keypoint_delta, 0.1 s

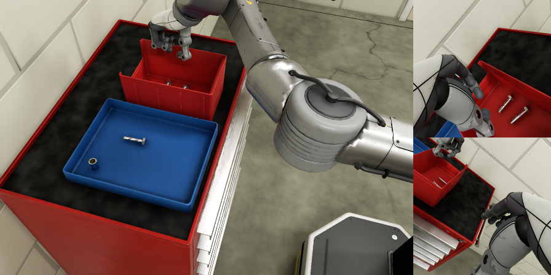R 264 475 828, 0 100 0, -96 0 27, 104, tips 9 -10 133, 25 112 135, 7 113 135, -11 113 131. L -64 566 697, 2 100 -4, 78 -4 -62, 9, tips 17 -33 122, 18 -69 124, 7 -46 80, -11 -44 71. Camera 724, 2 79 62, 100 -2 0

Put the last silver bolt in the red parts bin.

R500500499499500501499500501 L492487480486500498497499497t500501500i500501500m500500500r500500499
